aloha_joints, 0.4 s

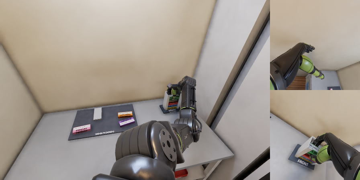R joints -40 40 108 62 48 -70 -28, -94 -827 928, 4 -8 -100, 36 -93 9, 34, tips 15 21 124, 24 70 125, 6 70 125, -10 43 56, -22 42 51. L joints 136 22 -61 77 81 -103 116, 431 44 1547, 43 -68 -59, -80 -59 10, 96, tips 15 12 123, 21 -106 124, 4 -106 125, -13 -107 122, -28 -104 102. Torso joints 460. Base. Head -79 33. Camera 36 -90 1448, 16 -82 -55, -98 -19 0
[2.376, 0.382, -1.057, 1.349, 1.406, -1.799, 2.020, 1.00, 0.015, 0.012, 0.123, 0.021, -0.106, 0.124, 0.004, -0.106, 0.125, -0.013, -0.107, 0.122, -0.028, -0.104, 0.102, -0.697, 0.692, 1.884, 1.075, 0.845, -1.226, -0.482, 0.35, 0.015, 0.021, 0.124, 0.024, 0.070, 0.125, 0.006, 0.070, 0.125, -0.010, 0.043, 0.056, -0.022, 0.042, 0.051, 0.460, 0.000, 0.000, 0.000, -1.379, 0.583]

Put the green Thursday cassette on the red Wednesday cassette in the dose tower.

[2.376, 0.383, -1.057, 1.350, 1.406, -1.799, 2.020, 1.00, 0.015, 0.012, 0.123, 0.021, -0.106, 0.124, 0.004, -0.106, 0.125, -0.013, -0.107, 0.122, -0.028, -0.104, 0.102, -0.656, 0.674, 1.850, 1.030, 0.843, -1.161, -0.523, 0.20, 0.020, 0.059, 0.110, 0.021, 0.050, 0.119, 0.005, 0.052, 0.118, -0.010, 0.043, 0.056, -0.021, 0.042, 0.051, 0.460, 0.000, 0.000, 0.000, -1.378, 0.583]
